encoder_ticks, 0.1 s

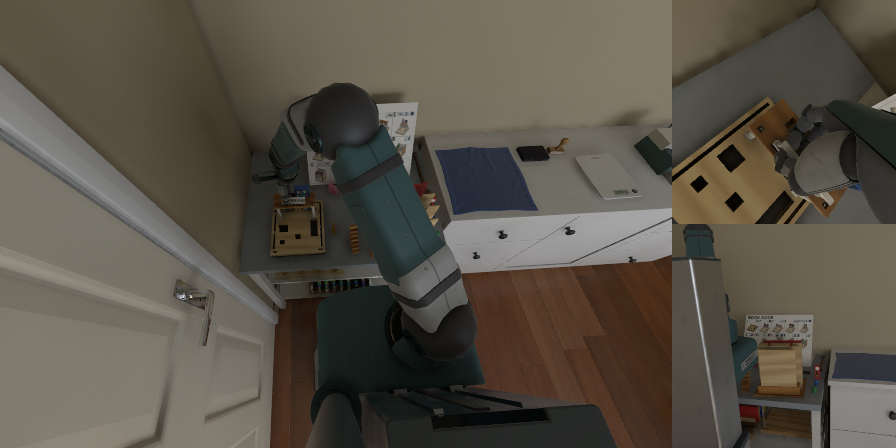R joints -32 46 97 28 23, 490 303 911, -48 -3 -88, 86 18 -48, 0, tips 20 61 114, 23 72 100, 5 74 105. Torso joints 718. Base. Head -3 61. Camera 5 169 1651, 48 -3 -88, -6 -100 0
1682,2576,3150,2364,2305,0,20,61,114,23,72,100,5,74,105,718,0,0,2048,2009,2747

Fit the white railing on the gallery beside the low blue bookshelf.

1682,2582,3148,2359,2302,0,21,65,112,23,71,100,5,74,105,718,0,0,2048,2010,2747
